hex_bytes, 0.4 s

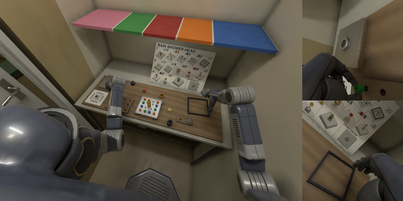R 315 521 374, 0 100 0, 19 0 98, 96, tips 15 -12 123, 21 106 124, 4 106 125, -13 107 122, -28 104 102. L -271 632 544, -32 94 -13, 37 0 -93, 5, tips 15 -31 124, 17 -58 126, 7 -44 67, -10 -40 59, -21 -40 54. Camera 689, 0 80 61, 100 0 0

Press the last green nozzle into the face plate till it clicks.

8008008008008008000008008008008008008008008008008008008008008008009C2935690800800800FFF8008008008008008008017FF7D98027F17E37F97FA7E4
